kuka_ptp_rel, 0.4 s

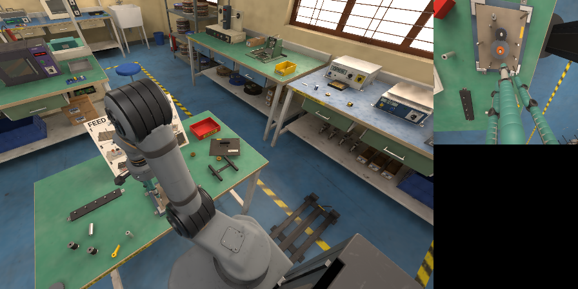R joints -24 13 11 135 -10 39 42, 450 111 110, 1 0 -100, -66 -75 0, 44. Torso joints 727. Base. Camera 5 122 762, 56 -40 -72, -58 -81 0

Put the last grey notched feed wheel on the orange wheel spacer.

PTP_REL {A1 -10.98, A2 -3.43, A3 3.72, A4 -4.20, A5 -0.56, A6 0.85, A7 10.64}
GRIP(50.9)
